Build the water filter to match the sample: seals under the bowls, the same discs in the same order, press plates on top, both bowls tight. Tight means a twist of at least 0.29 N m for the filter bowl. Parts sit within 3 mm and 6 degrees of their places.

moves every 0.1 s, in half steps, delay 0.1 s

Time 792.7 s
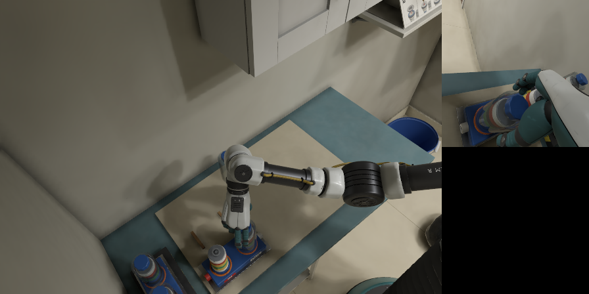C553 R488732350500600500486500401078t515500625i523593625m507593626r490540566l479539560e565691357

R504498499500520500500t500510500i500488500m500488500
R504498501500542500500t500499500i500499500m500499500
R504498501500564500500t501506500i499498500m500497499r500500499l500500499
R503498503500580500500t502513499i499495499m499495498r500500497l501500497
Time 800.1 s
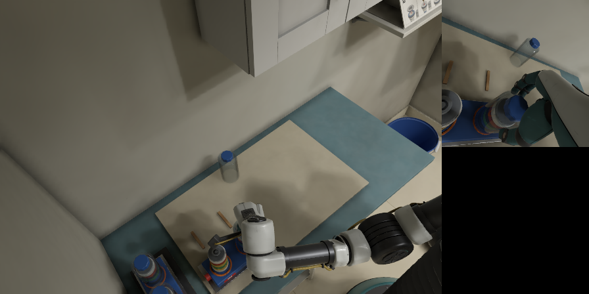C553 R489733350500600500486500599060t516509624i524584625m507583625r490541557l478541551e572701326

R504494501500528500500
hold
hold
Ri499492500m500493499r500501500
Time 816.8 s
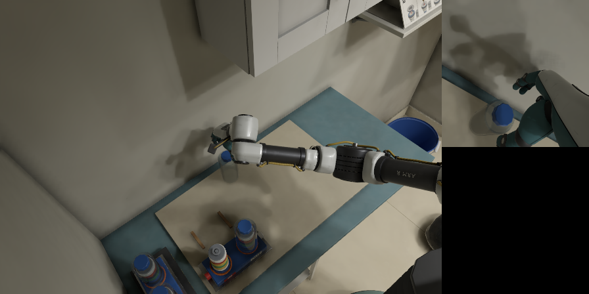C553 R475731420500600500442500582082t515498624i524596625m507596625r490541566l479539559e566702379

hold
R505514496
R507532496
R507542496
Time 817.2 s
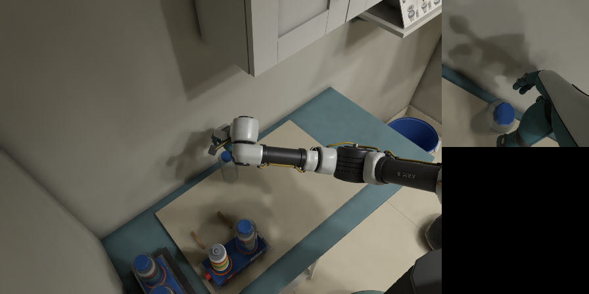C553 R476733420500600500442500582082t515498624i524596625m507596625r490541566l479539559e567702379

R504540499
R503534497
R501522497
R501510497
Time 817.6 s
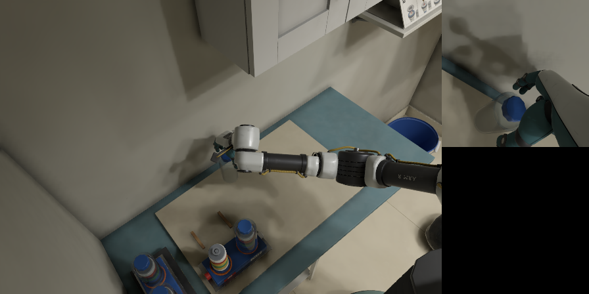C553 R476741420500600500442500582082t515498624i524596625m507596625r490541566l479539559e568705377

hold
hold
hold
Rt500513500i500489500m500488500
Ri500488500
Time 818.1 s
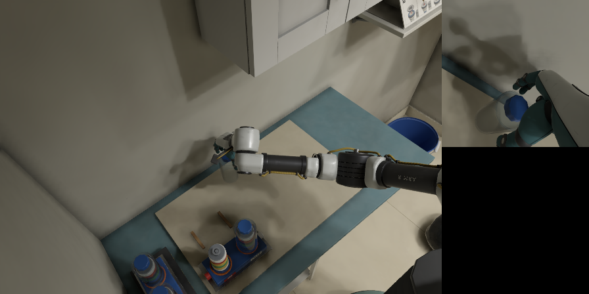C553 R476743420500600500442500582082t515499624i524595626m507595625r490541566l479539559e568706377

Rt500512500i500489500m500488500
Rt501500500i500502500m500501500
Rt501506500i499500500m500499499r500500498l500500499
Rt501513500i499496500m500496499r500500497l500500497
Rt501517499i499493500m500492499l501500497
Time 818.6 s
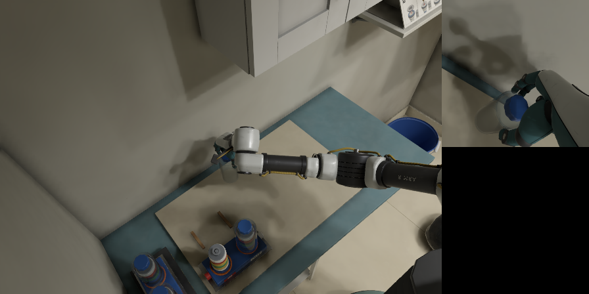C553 R476743420500600500442500582064t515508624i524587626m507586625r490541566l479539559e568706377

Rt500515499r500500497
Rt500517498i500490499m500489498r500500497l501501498
Rl500500498
Rr500500497l500500498
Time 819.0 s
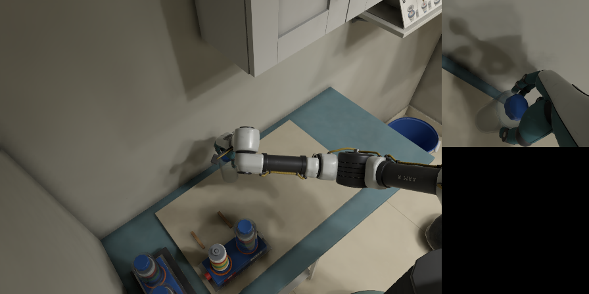C553 R476743420500600500442500582061t515510625i524586626m507585625r490541562l479539556e568706377

Ri499492500m499491499l500500498
Rt501518498r500500497l500501498
hold
Rr499501498l500501498
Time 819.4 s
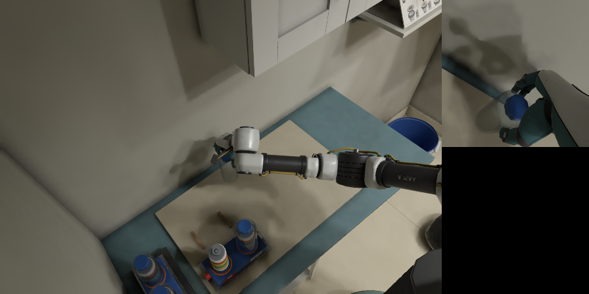C553 R476743420500600500442500582060t515510624i524586625m506585625r491540559l479540553e568706377

R504492499
R504484499
R503466495500498500500i499491500r500501499l500501499
R500442487500496500500
R500426466500490500500
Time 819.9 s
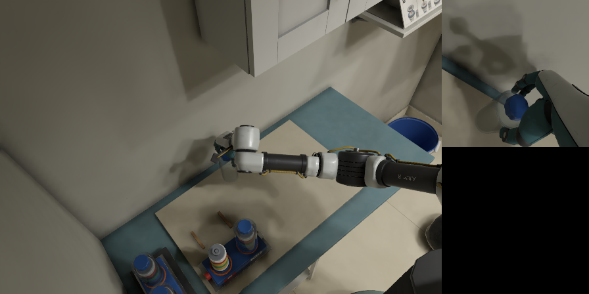C553 R476740419500600500442500581060t515510624i524586625m506585625r490541557l478541551e568705378

R496430438500484500500t500517499m501490499r500501499
R495438415500480500500
R493444408500478500500
R492446406500476500500
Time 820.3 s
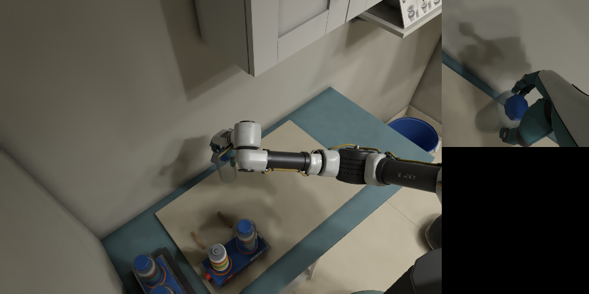C553 R475727409500600500434500575060t515510625i523585626m507585625r490543556l478542551e568704378

R492448404499476498500
R493450403499474498500
R492450406500474500500
R492450404498472501500
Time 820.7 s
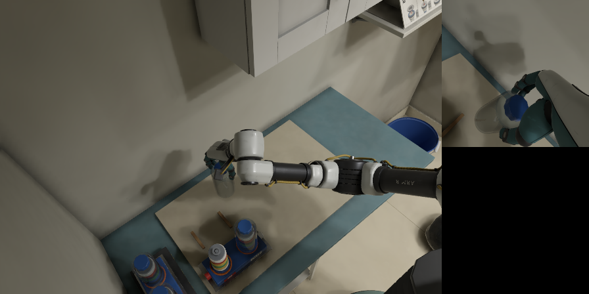C553 R474717389500600501422500562060t515509625i524585626m507584625r490543556l478542551e564707371

R493450403498472501500
R493450403500472500500
R493452403500474500500
R493452403499474498500
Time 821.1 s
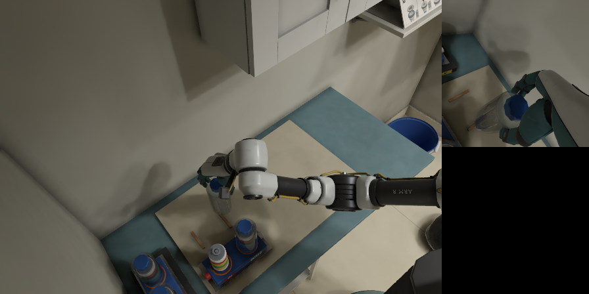C553 R472707369500600500411499546060t515509625i524585626m507584625r490543556l478542551e557709358

R493454403500476500500
R493458401500476500500
R492466399500478500500
R494488411500480500500
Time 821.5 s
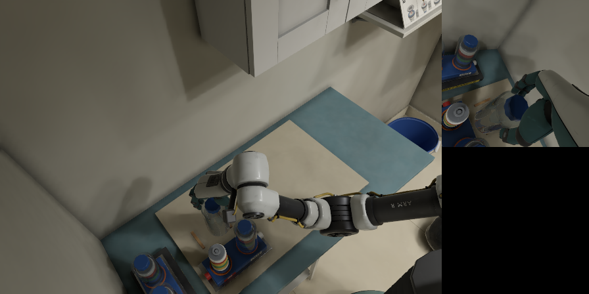C553 R470698349500600500404500529060t515509625i524585626m507584625r490543556l478542551e549707341

R496520436500482500500
R499532465500488500500
R502520487
hold
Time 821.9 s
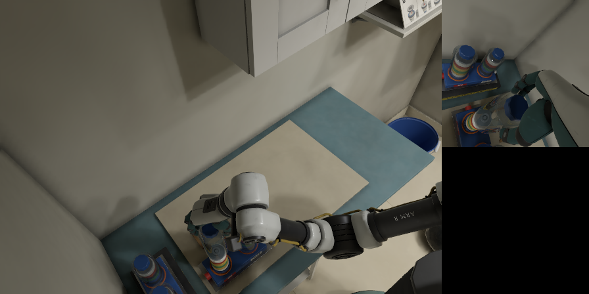C553 R469701335500600501401500517060t515509625i524585626m507584625r490543556l478542551e549708330

R504496499498500501500
hold
hold
R499512498
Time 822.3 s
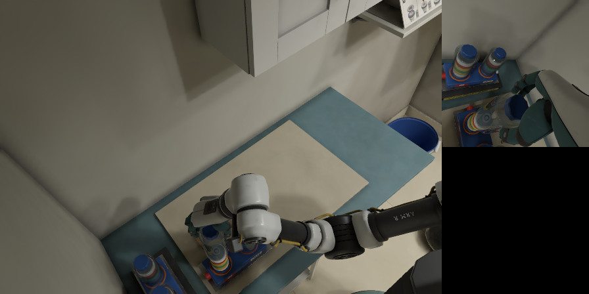C553 R469702335500600500401500516060t515509625i524585626m507584625r490543556l478542551e549709330

R496528501500498500500
R499532503500484500500
R501528502500470500500
R502538499500464500500
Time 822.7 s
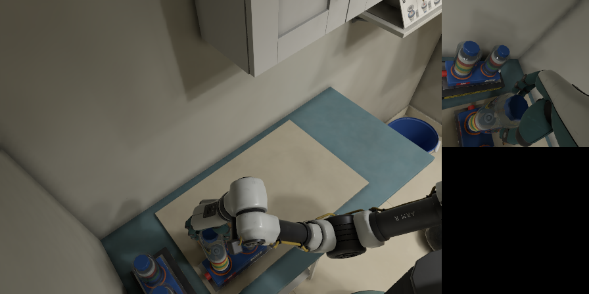C553 R468707335500600500401500512060t515509625i524585626m507584625r490543556l478542551e551711332

R503552497498462501500
R503560497498462501500
R504560499501462502500
R504562499501462502500
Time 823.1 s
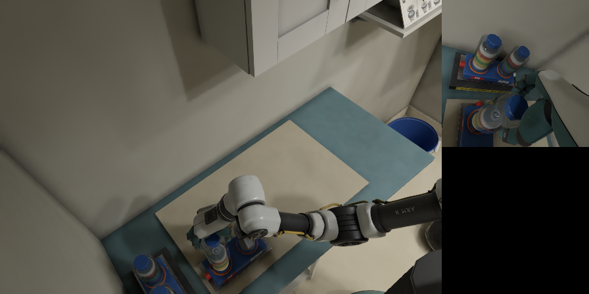C553 R468718335501600499401501484060t515509625i524585626m507584625r490543556l478542551e556715341

R502560499500464500500
R502540499498478501500
R503522497
R503506497
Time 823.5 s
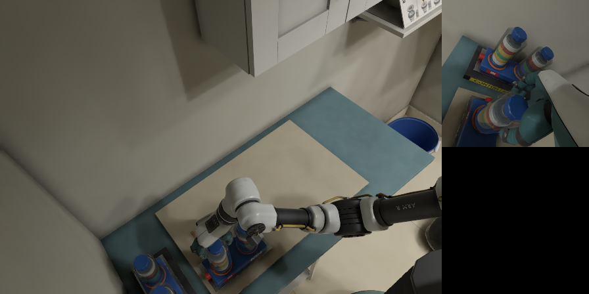C553 R468730335501600500408500462060t514509625i524585626m507584625r490543556l478542551e560717346

hold
hold
R504496501502540499500
R504496501502580499500
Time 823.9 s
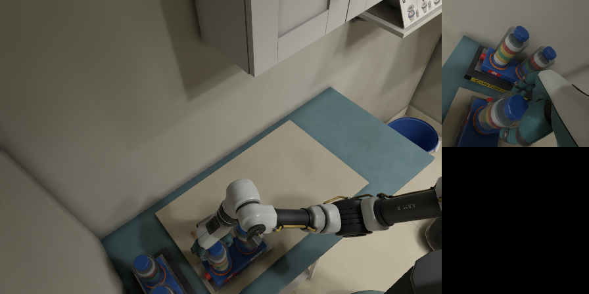C553 R468732335500600499408500462060t514510625i524585626m507585625r490543556l478542551e561718346

R504496499502598499500
R504496499502600499500
R502496499502600499500
R502496499502600499500
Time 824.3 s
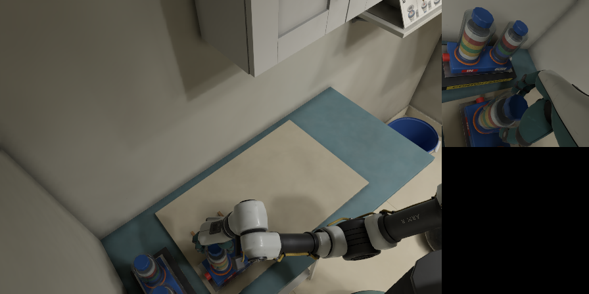C553 R468732335500600499403500524060t515510625i524585626m507585625r490543556l478542551e562721331

R502496499502598499500
R502496499502600499500t499518498i500492500m499492499
R502496499502598499500
R502496499500600500500
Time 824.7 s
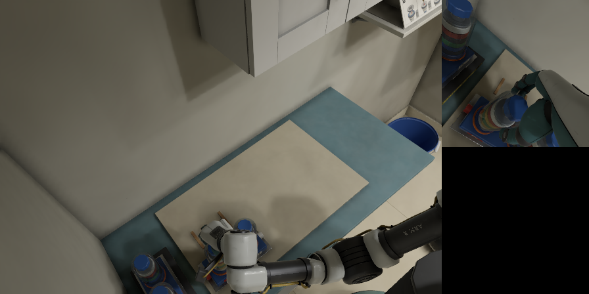C553 R468732335500600499443501582060t515509625i524584626m507584625r490543556l478542551e556715317

R502496499500598500500
R503496501500592500500t502519498i499494500
R504496501500560500500
R504496501500524500500
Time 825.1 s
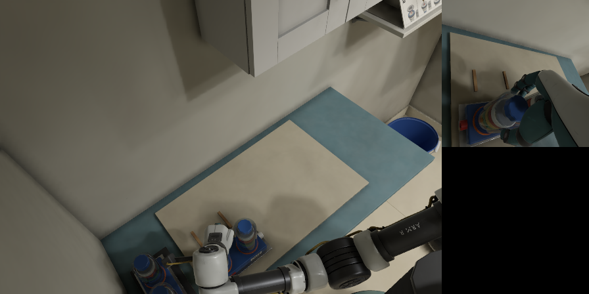C553 R468732334500600500510500600060t512509625i525584626m507584625r490543556l478542551e544700312

hold
Rt503519498
hold
R504496499500500500500
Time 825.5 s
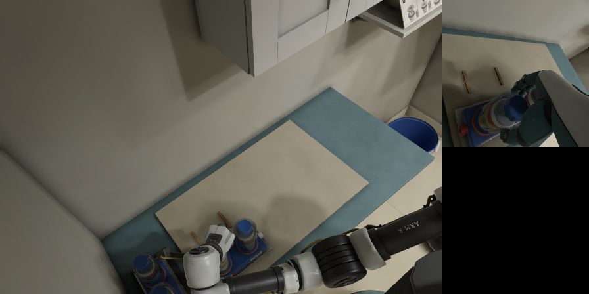C553 R468732334500600500520500598060t514509625i524584626m507584625r490543556l478542551e543697312

hold
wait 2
R503496501t501513499i499495499m499495499
R501496502500496500500t500503500i500499500m500499500
R501496502500490500500t500499500i500502500m500502500
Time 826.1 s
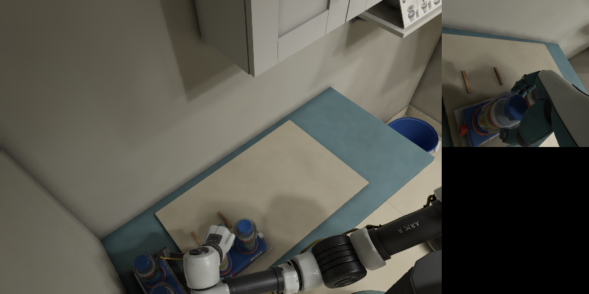C553 R468732334500600501521499598061t515509624i524584626m506584625r490543556l478542551e542697312

R503496501498478501500t500497500i500504500m500504500
R503498501498448501500t500494500i500507500m500508500r500500501l500500501
R504498499500416500500t500491500i500508500m500509500r500500503l500499504
R504498499500398500500t500493500r500499503l500499503
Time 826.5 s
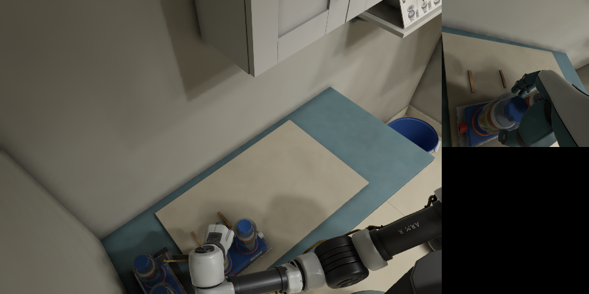C553 R468732335500600500502500600069t515504624i524588626m506588626r490543556l478542551e546702313

R504496499500394500500t500497500r500498507l501498505
R504496499500394500500t500501500l500500503
R501498497500394500500r500500504l500500503
R502498499501392502500r500500502l500500502
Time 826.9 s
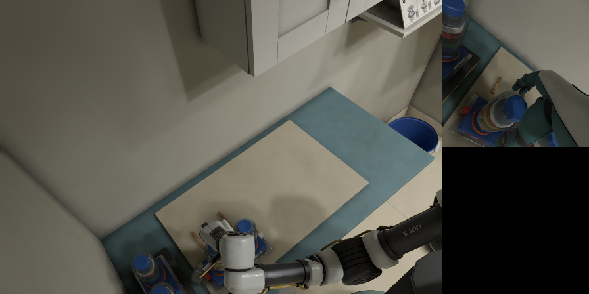C553 R468732335501600500433501575081t515498624i524594626m506594626r490541563l478540556e557717319

R502496499500392500500r500500502
R502496499498394501500
R501496497498394501500l501500501
R503496497497394499500
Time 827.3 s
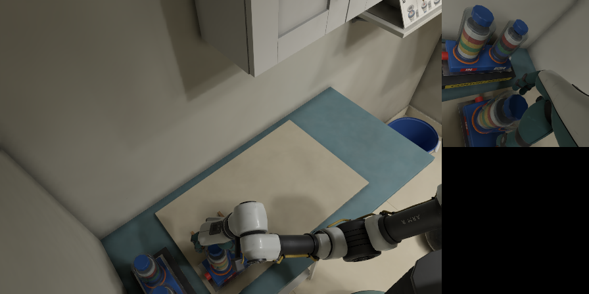C553 R468732335500600501400500506080t515499625i524594626m506594626r490541566l478540558e562721335

R503496497497392499500
R502496499497394499500l500499501
R502496499497396499500
R502494499497398499500
